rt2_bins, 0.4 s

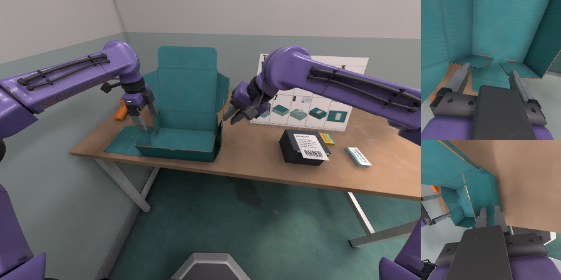R 516 -61 148, 31 44 -84, -11 -86 -49, 18. L 569 245 102, 5 -1 -100, -99 13 -5, 90. Base. Head 1 45. Camera 130 1 425, 71 1 -70, 1 -100 0

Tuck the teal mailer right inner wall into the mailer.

0 130 141 108 130 128 128 75 128 128 128 128 128 128 11 128 128 128 128 128
